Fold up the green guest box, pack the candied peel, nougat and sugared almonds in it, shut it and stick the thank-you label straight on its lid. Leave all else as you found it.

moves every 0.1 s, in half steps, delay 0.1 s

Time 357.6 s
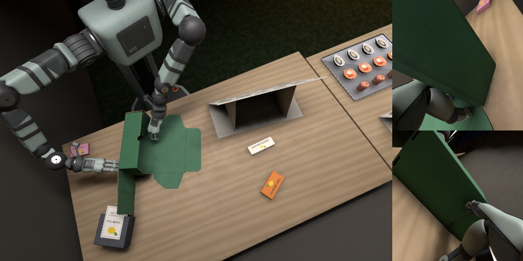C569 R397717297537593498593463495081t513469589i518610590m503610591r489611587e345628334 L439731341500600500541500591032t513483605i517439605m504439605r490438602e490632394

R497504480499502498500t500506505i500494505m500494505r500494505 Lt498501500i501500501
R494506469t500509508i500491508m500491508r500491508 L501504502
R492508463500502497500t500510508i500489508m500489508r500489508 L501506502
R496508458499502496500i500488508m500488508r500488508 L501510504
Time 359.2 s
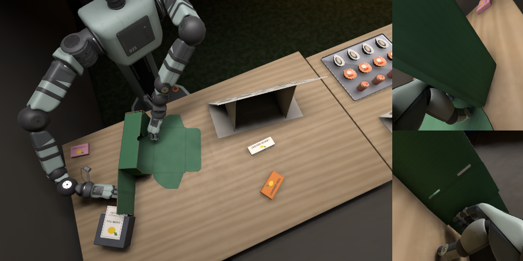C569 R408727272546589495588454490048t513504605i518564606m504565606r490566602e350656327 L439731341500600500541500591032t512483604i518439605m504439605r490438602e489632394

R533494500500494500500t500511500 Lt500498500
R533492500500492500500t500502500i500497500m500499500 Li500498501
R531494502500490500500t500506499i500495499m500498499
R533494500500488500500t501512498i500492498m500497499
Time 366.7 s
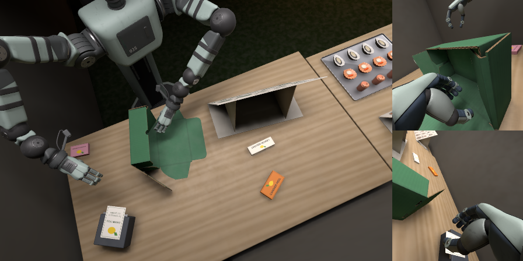C569 R398681284520597488583477450032t512517604i518561605m503562606r490563602e363595349 L444717346444583497515514598039t512486604i518435605m504435605r490434602e517640410

R490486510502506503500 L499480508502490526500
L496480508502490526500
L496482508500490527500
R501498502 L497482510500490527500
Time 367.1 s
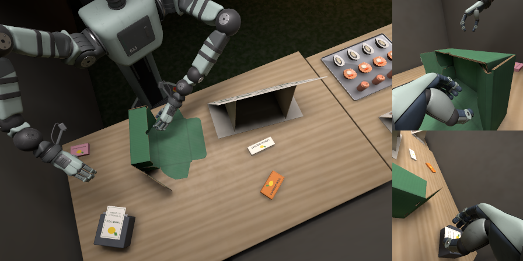C569 R396677286517598489581480445032t512517604i518561605m503562606r490563602e366591353 L443713347431572494506514599039t512486604i518435605m504435605r490434602e521645415

L500480510502490526500
L497482510501492524500
R500498503 L498486507500492520500
L499492506501494514500
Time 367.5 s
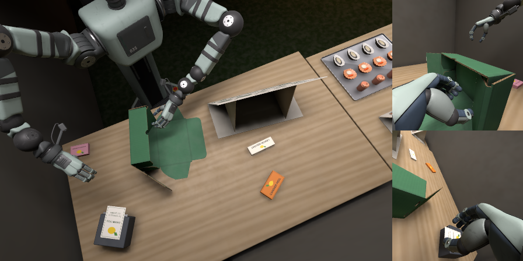C569 R396677286517598489581480445032t512517604i518561605m503562606r490563602e366591353 L442709348419558489496513599039t512486604i518435605m504435605r490434602e525650419

hold
L500498503
hold
hold
L500498510499498498500t500503500i500497500m500497500r500497500
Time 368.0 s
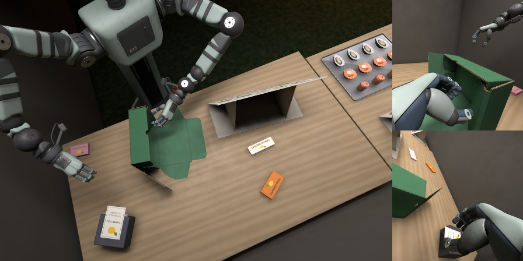C569 R396677286517598489581480445032t512517604i518561605m503562606r490563602e366591353 L442707348415551486491512599039t512486604i518435605m504435605r490434602e526653420

L500498520498494497500t500506500i500494500m500494500r500494500
L498498527495488496500
L494500529494486495500e509522516
Re506502495 L486506525492484496500
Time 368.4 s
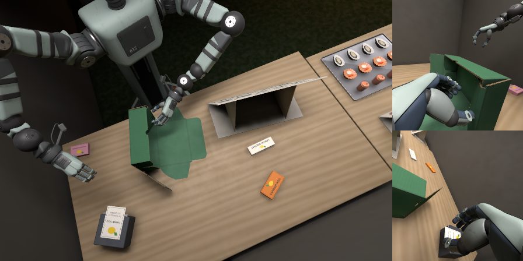C569 R396677286517598489581480445032t512517604i518561605m503562606r490563602e366591353 L441707351417552481487514598048t512491604i518430605m504430605r490429602e527653422

L480508517490482497500
L476512508488480497500
L472518503489480498500
L473516498490484500500
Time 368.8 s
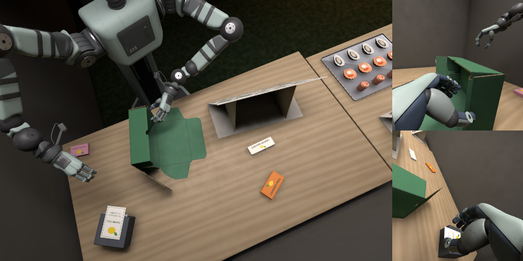C569 R396677286517598489581480445032t512517604i518561605m503562606r490563602e367591352 L438709354422553467475522594050t512492604i518429605m504429605r490428602e526662422

L475516494492488499500
L480514493494492499500
L485510494496494501500
L493504498
